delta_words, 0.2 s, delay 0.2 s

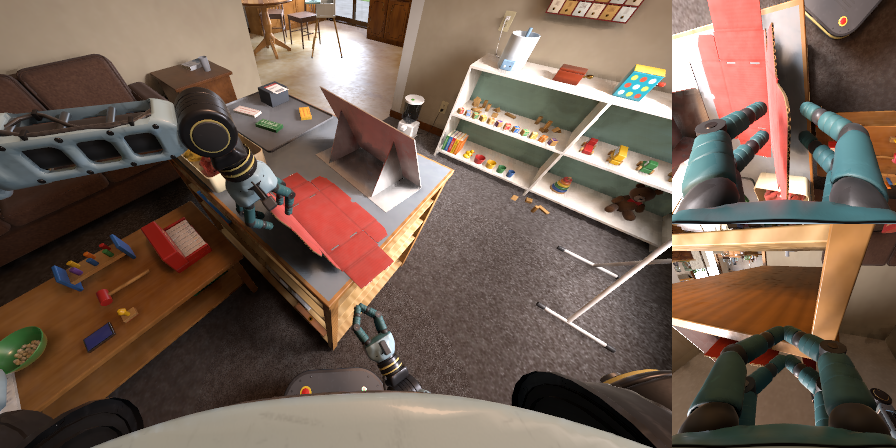R 69 658 193, -47 -17 87, -88 0 -47, 0, tips 19 -5 130, 19 4 131, -19 6 131, -19 -3 131. L -135 370 314, 16 98 13, -76 21 -61, 33, tips 19 24 131, 19 -25 131, -19 -25 131, -19 25 131. Base. Head -3 53. Camera 1415, 0 80 61, 100 0 0

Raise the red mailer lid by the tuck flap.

R right 0t500523485i500465473m500466474r500534473 L close 15t500492500i500508500m500508500r500492500 B500500500
